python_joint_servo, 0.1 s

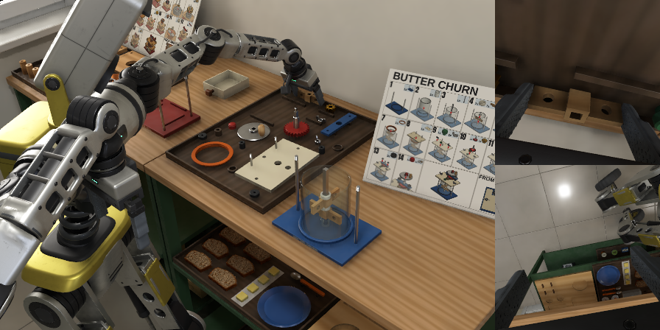R joints 116 56 -69 130 -49 111 -162, 250 -198 332, 0 0 -100, -91 41 0, 110. L joints 76 86 -110 42 106 -44 23, 283 814 31, 17 38 -91, -92 40 0, 93. Torso joints 437. Base. Camera 756 -806 970, -33 75 -58, 93 35 -7
right.servo_j([2.032, 0.985, -1.207, 2.270, -0.851, 1.932, -2.822])
right.gripper.move(0.110)
left.servo_j([1.328, 1.501, -1.926, 0.728, 1.854, -0.764, 0.398])
left.gripper.move(0.093)
torso.move(0.437)
base.move(0.000, 0.000, 0.000)

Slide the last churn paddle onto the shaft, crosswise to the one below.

left.servo_j([1.390, 1.544, -1.881, 0.783, 1.742, -0.824, 0.438])
left.gripper.move(0.083)
